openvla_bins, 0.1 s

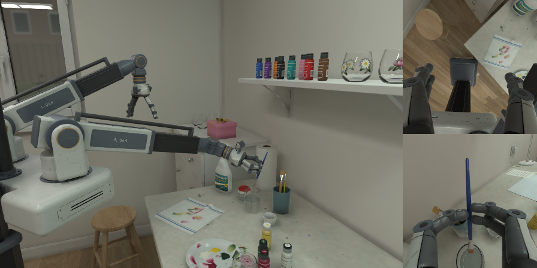R 263 145 1158, 89 37 -25, -38 34 -86, 3, tips 0 -11 129, 12 9 130, -12 9 130. L -279 -90 1267, 2 97 23, 89 8 -44, 126, tips 0 75 145, 12 -74 147, -12 -74 147. Camera 639, -3 -97 -23

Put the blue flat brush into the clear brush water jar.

127 134 132 128 128 128 0 128 128 128 128 128 128 128 128 128 128 128 128 128 128 128 255 128 128 128 128 128 128 128 128 128
